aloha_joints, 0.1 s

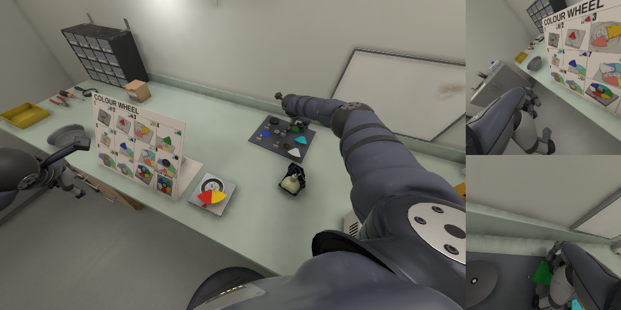R joints 75 44 -107 39 64 -64 98, 608 -603 5, 0 0 -100, 5 -100 0, 30, tips 16 16 107, 16 79 108, 6 44 74, -10 40 66, -21 39 59. L joints 53 53 -49 122 39 -99 69, 519 259 179, 0 0 -100, -94 -34 0, 30, tips 16 -16 107, 16 -78 107, 6 -43 74, -10 -40 66, -21 -39 60. Torso joints 695. Head -24 50. Camera 120 -31 602, 59 -26 -77, -41 -91 0
[0.920, 0.921, -0.853, 2.124, 0.688, -1.722, 1.211, 0.31, 0.016, -0.016, 0.107, 0.016, -0.078, 0.107, 0.006, -0.043, 0.074, -0.010, -0.040, 0.066, -0.021, -0.039, 0.060, 1.312, 0.774, -1.864, 0.672, 1.117, -1.120, 1.712, 0.31, 0.016, 0.016, 0.107, 0.016, 0.079, 0.108, 0.006, 0.044, 0.074, -0.010, 0.040, 0.066, -0.021, 0.039, 0.059, 0.695, -0.420, 0.872]

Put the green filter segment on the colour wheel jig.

[0.921, 0.919, -0.854, 2.123, 0.687, -1.723, 1.211, 0.32, 0.016, -0.016, 0.107, 0.015, -0.078, 0.107, 0.006, -0.044, 0.074, -0.010, -0.040, 0.066, -0.021, -0.039, 0.059, 1.311, 0.773, -1.865, 0.673, 1.115, -1.120, 1.715, 0.25, 0.017, 0.021, 0.106, 0.017, 0.074, 0.108, 0.006, 0.044, 0.073, -0.010, 0.041, 0.065, -0.022, 0.039, 0.059, 0.695, -0.419, 0.872]
